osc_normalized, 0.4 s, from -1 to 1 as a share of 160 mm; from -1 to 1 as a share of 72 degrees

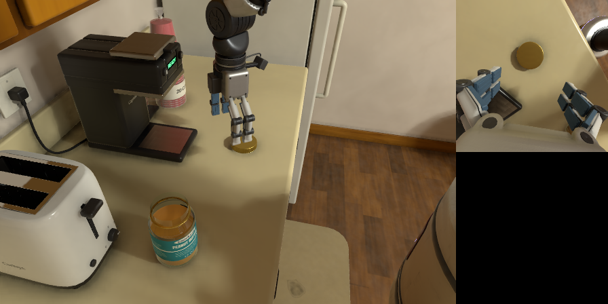R 593 152 80, 0 0 -100, -99 16 0, 120. Camera 41 484 533, 67 -39 -64, -51 -86 0

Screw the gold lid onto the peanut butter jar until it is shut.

[0.003, 0.000, -0.016, 0.002, 0.000, 0.014, -1.00]
